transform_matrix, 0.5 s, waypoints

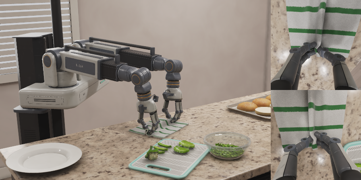R 519 -346 934, 12 14 -98, 92 -38 5, 2, tips 0 -16 146, 12 3 148, -12 4 146. L 588 -186 933, -1 -18 -98, -92 38 -6, 0, tips 0 10 146, 12 -6 147, -12 -5 146. Camera 857 -1912 1503, -24 94 -24, 97 24 -3
right matrix: 0.362 0.925 0.115 0.519 0.916 -0.376 0.142 -0.346 0.174 0.054 -0.983 0.934; gripper: 0.002; thumb: 0.000 -0.016 0.146; index: 0.012 0.003 0.148; middle: -0.012 0.004 0.146
left matrix: -0.382 -0.924 -0.006 0.588 -0.909 0.376 -0.178 -0.186 0.167 -0.063 -0.984 0.933; gripper: 0.000; thumb: 0.000 0.010 0.146; index: 0.012 -0.006 0.147; middle: -0.012 -0.005 0.146

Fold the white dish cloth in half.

right matrix: 0.360 0.924 0.128 0.523 0.917 -0.376 0.135 -0.347 0.173 0.069 -0.983 0.935; gripper: 0.000; thumb: 0.000 0.010 0.132; index: 0.012 -0.019 0.135; middle: -0.012 -0.012 0.137
left matrix: -0.383 -0.924 0.005 0.591 -0.908 0.376 -0.183 -0.187 0.167 -0.074 -0.983 0.936; thumb: 0.000 -0.016 0.131; index: 0.012 0.017 0.136; middle: -0.012 0.014 0.136
